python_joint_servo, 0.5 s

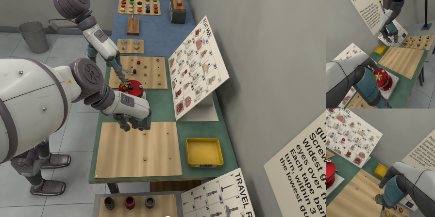R joints 108 56 -124 120 38 -54 87, 623 -235 168, 0 0 -100, 100 -1 0, 11, tips 22 36 153, 23 80 155, 9 55 92. L joints 95 42 -109 128 38 -59 73, 520 6 181, -1 0 -100, -86 50 1, 84, tips 21 13 152, 21 -129 153, 9 -54 93. Torso joints 559. Base. Camera 643 -603 728, 11 62 -78, 99 -7 8
right.servo_j([1.880, 0.985, -2.172, 2.086, 0.663, -0.946, 1.514])
right.gripper.move(0.011)
right.move_thumb(0.022, 0.036, 0.153)
right.move_index(0.023, 0.080, 0.155)
right.move_middle(0.009, 0.055, 0.092)
left.servo_j([1.663, 0.730, -1.906, 2.237, 0.656, -1.038, 1.280])
left.gripper.move(0.084)
left.move_thumb(0.021, 0.013, 0.152)
left.move_index(0.021, -0.129, 0.153)
left.move_middle(0.009, -0.054, 0.093)
torso.move(0.559)
base.move(0.000, 0.000, 0.000)

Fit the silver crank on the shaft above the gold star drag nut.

right.servo_j([1.877, 0.984, -2.173, 2.084, 0.663, -0.945, 1.514])
right.move_thumb(0.021, 0.035, 0.153)
left.servo_j([1.683, 0.862, -1.932, 2.271, 0.647, -1.017, 1.280])
left.gripper.move(0.051)
left.move_thumb(0.021, -0.010, 0.153)
left.move_index(0.021, -0.104, 0.155)
left.move_middle(0.009, -0.054, 0.092)
